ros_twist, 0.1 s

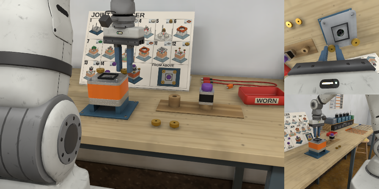R 537 9 122, -1 1 -100, 18 98 0, 24. Base. Camera -222 -220 334, 91 21 -35, 22 -97 -1

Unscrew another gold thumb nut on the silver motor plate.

twist: {linear: {x: 0.000, y: 0.000, z: 0.000}, angular: {x: 0.03, y: 0.03, z: 1.92}}
gripper: {position: 0.019}
cmd_vel: {linear: {x: 0.000, y: 0.000}, angular: {z: 0.00}}
